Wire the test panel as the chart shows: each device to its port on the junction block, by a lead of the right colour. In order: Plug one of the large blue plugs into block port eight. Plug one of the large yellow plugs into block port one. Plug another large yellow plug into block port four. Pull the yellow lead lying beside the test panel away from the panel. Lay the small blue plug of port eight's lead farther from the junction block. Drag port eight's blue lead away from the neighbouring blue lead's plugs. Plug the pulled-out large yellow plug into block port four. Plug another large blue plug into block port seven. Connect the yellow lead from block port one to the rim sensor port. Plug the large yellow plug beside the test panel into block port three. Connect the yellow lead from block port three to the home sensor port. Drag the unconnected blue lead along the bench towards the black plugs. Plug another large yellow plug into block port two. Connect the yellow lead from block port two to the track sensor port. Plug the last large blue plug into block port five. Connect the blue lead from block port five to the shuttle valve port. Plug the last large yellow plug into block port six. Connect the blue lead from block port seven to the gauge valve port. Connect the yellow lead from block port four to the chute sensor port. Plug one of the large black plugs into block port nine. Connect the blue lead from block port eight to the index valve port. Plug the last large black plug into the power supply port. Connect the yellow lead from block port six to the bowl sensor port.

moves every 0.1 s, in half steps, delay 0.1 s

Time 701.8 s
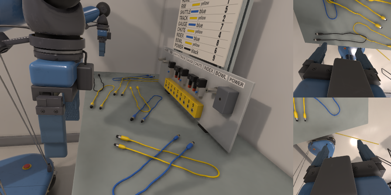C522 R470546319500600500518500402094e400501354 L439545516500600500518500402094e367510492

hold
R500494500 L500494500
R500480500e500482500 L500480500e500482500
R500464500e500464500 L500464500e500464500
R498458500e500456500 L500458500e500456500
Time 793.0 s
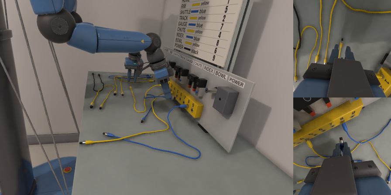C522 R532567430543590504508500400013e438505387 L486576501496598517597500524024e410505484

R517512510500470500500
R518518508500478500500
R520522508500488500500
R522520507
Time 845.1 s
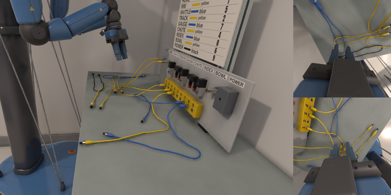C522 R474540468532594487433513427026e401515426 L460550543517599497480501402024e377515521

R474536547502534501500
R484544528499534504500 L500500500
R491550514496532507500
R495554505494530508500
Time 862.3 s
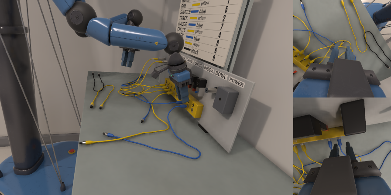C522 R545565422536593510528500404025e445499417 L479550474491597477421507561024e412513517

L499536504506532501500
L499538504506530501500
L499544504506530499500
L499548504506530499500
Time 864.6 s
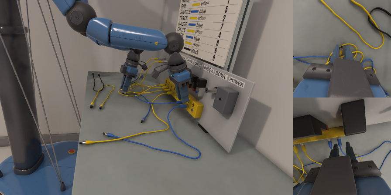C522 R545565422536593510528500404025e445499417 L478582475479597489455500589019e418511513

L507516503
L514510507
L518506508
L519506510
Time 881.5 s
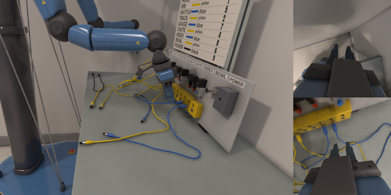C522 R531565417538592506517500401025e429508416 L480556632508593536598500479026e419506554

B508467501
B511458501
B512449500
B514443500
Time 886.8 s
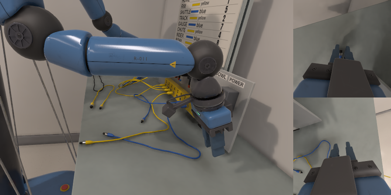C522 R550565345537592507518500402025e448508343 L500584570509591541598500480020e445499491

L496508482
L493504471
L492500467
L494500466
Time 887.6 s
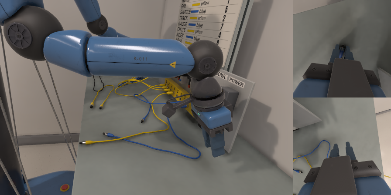C522 R550565345537592507518500402025e448508343 L498586561508591542598500480020e440504483

hold
hold
hold
L498494500
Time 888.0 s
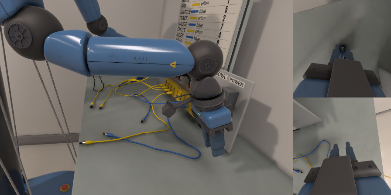C522 R550565345537592507518500402025e448508343 L498586561508591542598500480020e440504483

L498490500
L500478500500502500500
L500466500500502500505
L499460494500504498500
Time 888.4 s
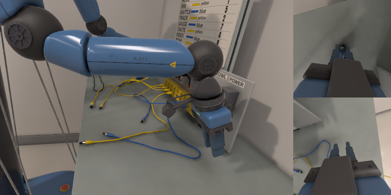C522 R550565345537592507518500402025e448508343 L498583561509591541598500479020e439506482

L497464486500508500507
L497472486500508500500
L498480490500506500500
L499490494
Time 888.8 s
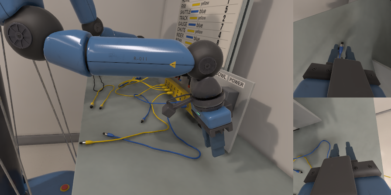C522 R550565345537592507518500402025e448508343 L497576558511591541597500475027e436508479

L500498498
hold
hold
hold
L501506506500502500497
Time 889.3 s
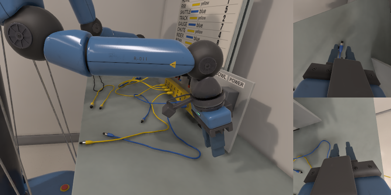C522 R550565345537592507518500402025e448508343 L497575558511591541597500474027e435508478

L504514516500500500493
L505526523
L508536527
L504536518
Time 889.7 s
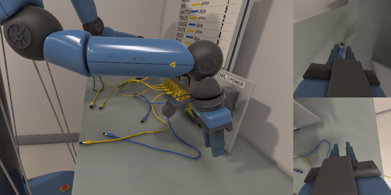C522 R550565345538592507518500402025e448508343 L498578561511591541597500474027e437506481

L501530506
L500520500
L500512498
hold
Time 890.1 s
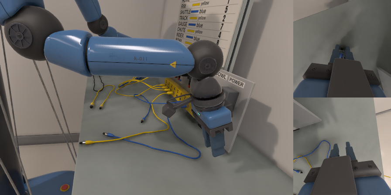C522 R550565345537592507518500402025e448508343 L499585563511591541597500474020e441503485

hold
hold
L500500500500500500480
hold
hold
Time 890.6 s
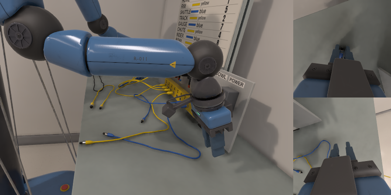C522 R550565345537592507518500402025e448508343 L499586563511591541597500474020e441503485

hold
hold
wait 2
L504500501
L510500500
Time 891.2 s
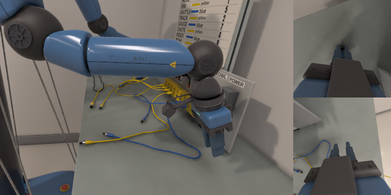C522 R550565345537592507518500402025e448508343 L499586563511591541597500474012e441503485

L516500498
L518500498
L514500499
L510500500500500500510
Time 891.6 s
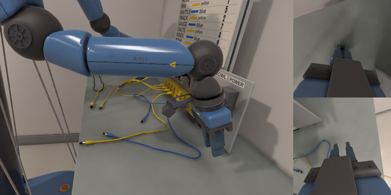C522 R550565345537592507518500402025e448508343 L502586563511591541597500474012e443502486

L506500501500500500508
hold
hold
hold
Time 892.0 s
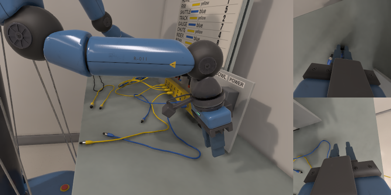C522 R550565345537592507518500402025e448508343 L503586563511591541597500474019e445501487

hold
L500498498
L497498495
L495500487
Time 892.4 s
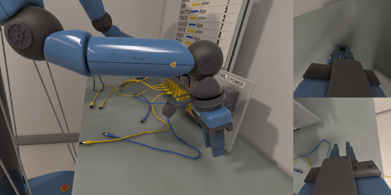C522 R550565345537592507518500402025e448508343 L503586563511591541597500474020e445501487

L493500479
L493500477
L495500481
L497500488
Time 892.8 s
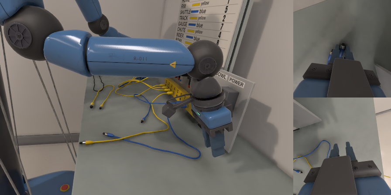C522 R550565345537592507518500402025e448508343 L502586558511591541597500474020e441504482

hold
L498500499
hold
hold
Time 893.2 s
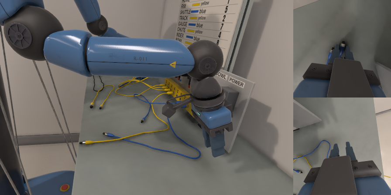C522 R550565345537592507518500402025e448508343 L502586557511591541597500474020e441505482

L500500498
L499500494500500500479
hold
hold
hold
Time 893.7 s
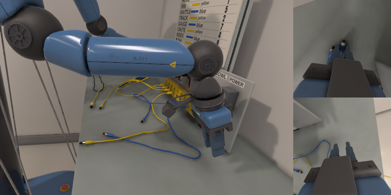C522 R550565345537592507518500402025e448508343 L501586557511591541597500474013e440505481

L500498500
L500496500
L500492500
L500478500
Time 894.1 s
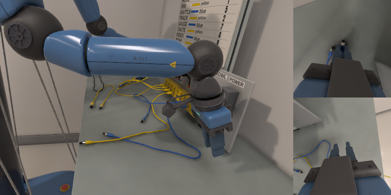C522 R550565345537592507518500402025e448508343 L501586557511591541597500474012e440505481

L500464500
L500456498
L500458500
L500470500
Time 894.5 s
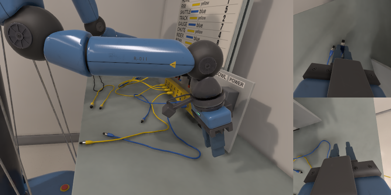C522 R550565345537592507518500402025e448508343 L502579557511591541597500474012e438507479

L498486500
L500496500
hold
L500498500
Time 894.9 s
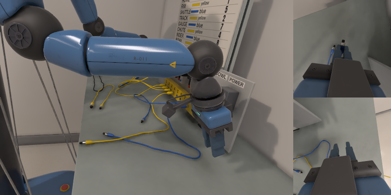C522 R550565345537592507518500402025e448508343 L501575557511591541597500474012e438507479

hold
hold
L498496499500502500500
L492488494500506500500
L481466480500514500500
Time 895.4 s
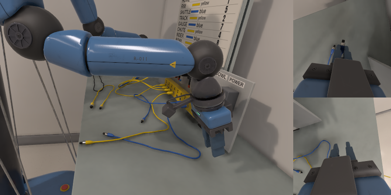C522 R550565345537592507518500402025e448508343 L501574556512591541596500473012e437507478

L470446468500522500500
L463434455500528500500
L460432444500532500500
L465444428500534500500
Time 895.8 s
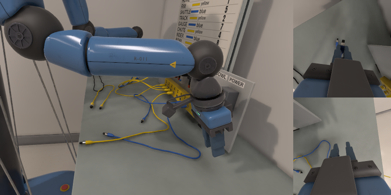C522 R550565345537592507518500402025e448508343 L495562548519590538590500456012e428512471

L472460416500534500500
L480472404499534502500
L484480397499536502500
L486482394500536500500
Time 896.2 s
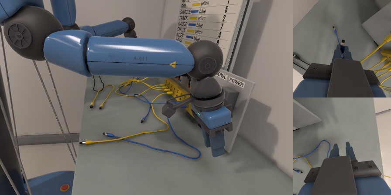C522 R550565345537592507517500402025e448508343 L489554529527591532576500435012e416515458

L490484394500534498500
L502490393498530500500
L514496394498526500500
L525500396498524500500
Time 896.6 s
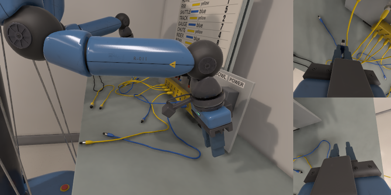C522 R550565345538592507517500402025e448508343 L489551503535591524556500417012e403516448

L531502396500524500500
L533502396500522498500
L533504396498522499500
L535508402498520500500
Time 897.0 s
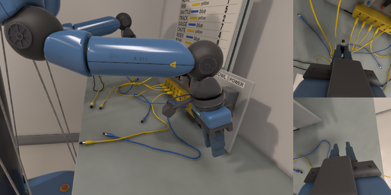C522 R550565345537592507518500402025e448508343 L496551480539590518542500409012e398515449

L537512411498516500500
L542516423498512499500
L546520432500510498500
L549522437500510498500
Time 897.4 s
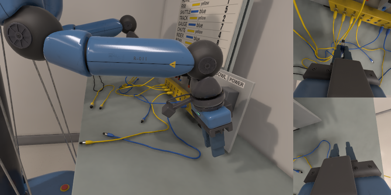C522 R550565345538592507517500402025e448508343 L504554465540590514533500406012e401515451

L548522440500510498500
L543520445500508498500
L534516453500506498500
L521510468
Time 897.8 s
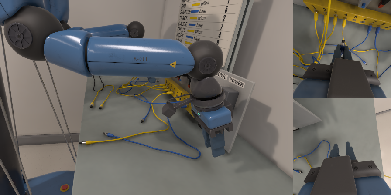C522 R550565345537592507517500402025e448508343 L514559453542590512527500404012e409516452

L511504485
hold
L500500500
hold
hold
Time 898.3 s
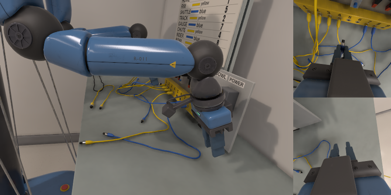C522 R550565345537592507518500402025e448508343 L517560450542590512526500404012e413516451

L504502499500502500500
L512508499
L533520501
L554532502
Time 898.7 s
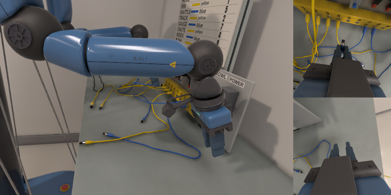C522 R550565345538592507518500402025e448508343 L519561449542590511526500403012e414516451

L563538504
L559538505
L545530506
L530522505500500500500
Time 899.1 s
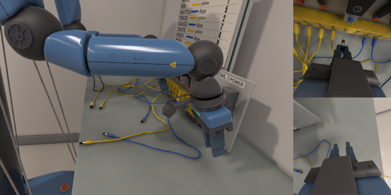C522 R550565345537592507517500402025e448508343 L531570451542590511526500403012e426514450

L515512505
L507504503
hold
hold
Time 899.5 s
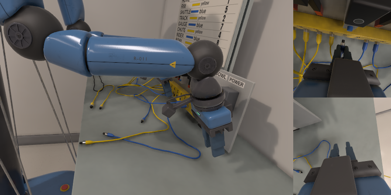C522 R550565345538592507518500402025e448508343 L535572452542590511526500403012e430513450

L502500500
L506502501
L511502502
L513502503
L513502505
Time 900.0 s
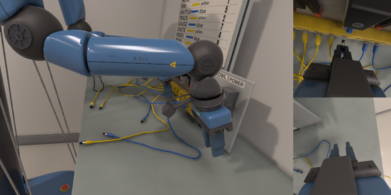C522 R550565345537592507518500402025e448508343 L536573452542590511526500403012e432513450

L513502505
L511500504
L509500502
hold
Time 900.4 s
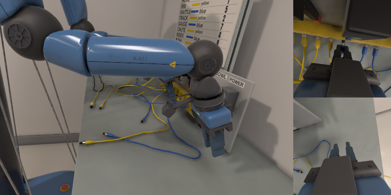C522 R550565345538592507518500402025e448508343 L538573452542590511526500403012e434512450

hold
hold
L507500503
L509500502
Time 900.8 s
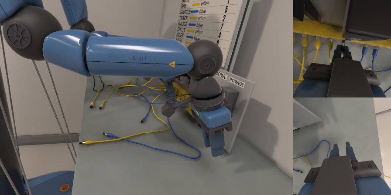C522 R550565345538592507518500402025e448508343 L538573452542590511526500403012e435512450

L513498503500500500500
L517498504
L524498505
hold
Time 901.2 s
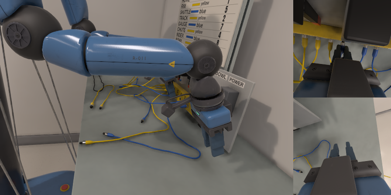C522 R550565345538592507518500402025e448508343 L539573453540591511525500403012e436512450

L513500503
L504500501
L498500499
L496498499
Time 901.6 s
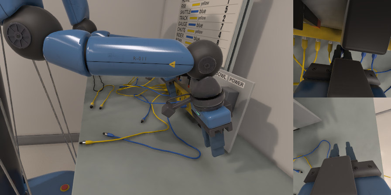C522 R550565345538592507518500402025e448508343 L540573453541591511526500403012e436512450

hold
hold
hold
L498498499500500500513
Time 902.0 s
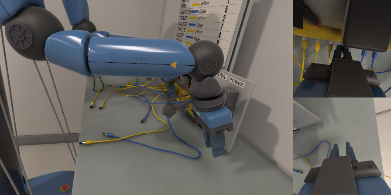C522 R551565345537592507517500402025e449508343 L540573453542590511526500403012e436512450

hold
hold
hold
hold
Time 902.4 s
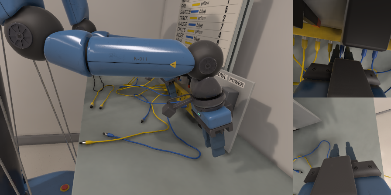C522 R550565345537592507518500402025e448508343 L540573453542590511526500403026e436512450

hold
L498498500
L498494500
L493480497
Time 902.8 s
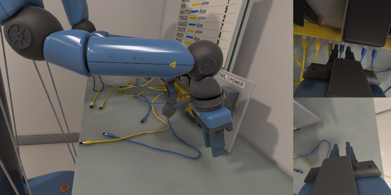C522 R550565345537592507518500402025e448508343 L539573453542590511526500403025e435512450

L487460497498498500500
L487438497498494500500
L492418500499490502500
L495408503499486502500
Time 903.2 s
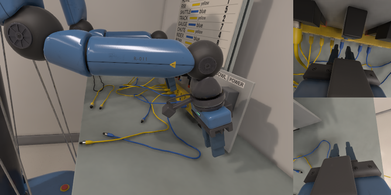C522 R550565345537592507518500402025e448508343 L537562452541590511529499404025e433513450

L497404507497482503500
L495408522495480505500
L488420546496476507500
L477436569497472507500
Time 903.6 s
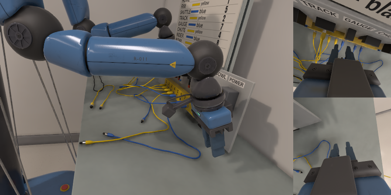C522 R550565345537592507518500402025e448508343 L536542456537592514541497409025e437512450

L470454585497470507500
L464470594497470507500
L461482599497470505500
L462492601497470505500
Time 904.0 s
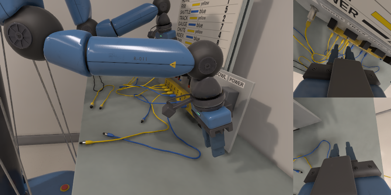C522 R550565345537592507518500402025e448508343 L529533474529594519561497420025e439511454

L462496601497472507500
L462498601497472507500
L461498599497472505500
L461500599497472503500
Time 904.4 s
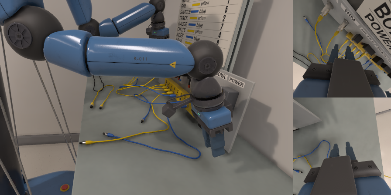C522 R550565345537592507518500402025e448508343 L520532496521595522576498435025e439510461

L460502600495472503500
L459506598495472505500
L461508597497472505500
L462516593497472503500
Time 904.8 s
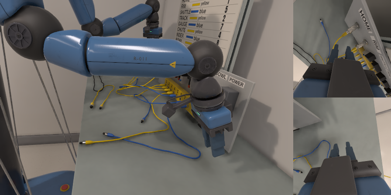C522 R550565345538592507518500402025e448508343 L511533518513597521588498453025e439509468

L463526589495472503500
L465540580495472503500
L469556571497474503500
L470566558499478502500
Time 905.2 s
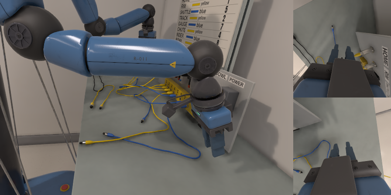C522 R550565345537592507518500402025e448508343 L503541537507598519596499473025e440507476

L474572545498480500500
L478574536498480500500
L480578529499480502500
L481578523500484502500
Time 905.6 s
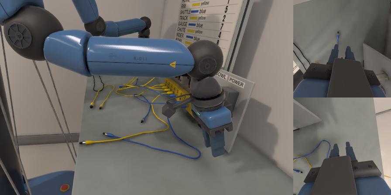C522 R550565345537592507518500402025e448508343 L497557547502598517599499489025e439506480

L483574516500488500500
L488562511500490500500
L494546508500494500500
L497532505
